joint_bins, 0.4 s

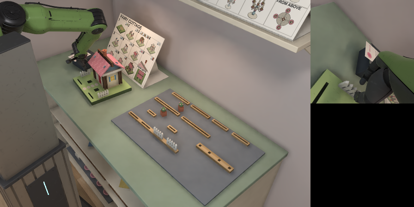R joints -47 71 89 -25 75, 283 -595 893, -7 -26 -96, 94 -33 2, 9, tips 15 30 125, 15 64 126, 6 44 74, -10 40 66. Torso joints 852. Base. Camera -959 277 1859, 49 -59 -64, -77 -64 1

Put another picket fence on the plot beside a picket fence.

111 146 152 98 159 38 128 126 128 128 129 128 128 128 128 128 128 128 128 128 128 128
